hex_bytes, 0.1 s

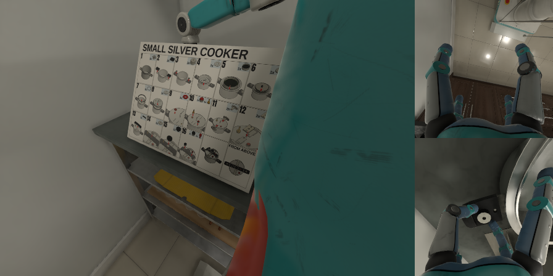R -66 199 642, 0 100 0, -7 0 -100, 31, tips 0 -23 123, 96 0 108, 0 22 123, -92 0 112. L -343 125 -232, 0 100 0, 87 0 50, 126, tips 0 73 123, 73 0 123, 0 -73 123, -73 0 123. Base. Head -60 38. Camera 292, 0 62 79, 100 0 0

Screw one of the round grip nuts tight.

800800800800800800D0A80080D8008008008008007F3800800800800800800800800800800000800800800800800800800800800800800800800800800800800
